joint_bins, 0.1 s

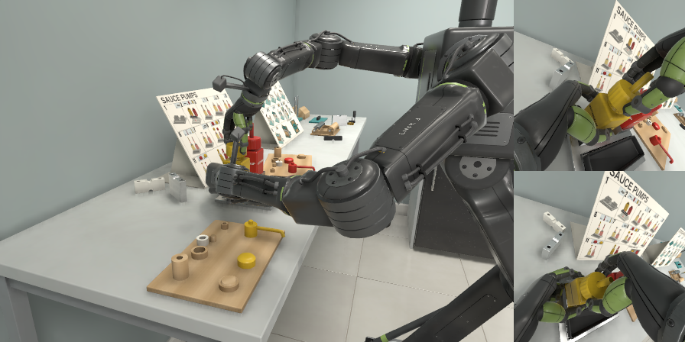R joints 98 -6 -103 70 69 -97 117, 541 48 150, 0 0 -100, 74 -68 0, 49, tips 16 15 125, 24 79 126, 6 78 126, -10 43 56, -22 42 51. L joints 47 42 -65 83 130 -25 4, 544 56 77, -16 -93 -32, -99 16 3, 51, tips 15 -14 124, 23 -80 126, 7 -80 126, -10 -43 56, -22 -42 51. Torso joints 452. Base. Camera 232 896 372, 27 -91 -31, -96 -29 0

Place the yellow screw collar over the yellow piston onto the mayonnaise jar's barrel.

125 132 133 134 121 129 122 160 128 123 128 128 133 128 128 133 128 128 129 129 128 127 130 128 128 128 128 128 128 128 97 128 128 128 128 128 128 128 128 128 128 128 128 128 128 128 128 128 128 128
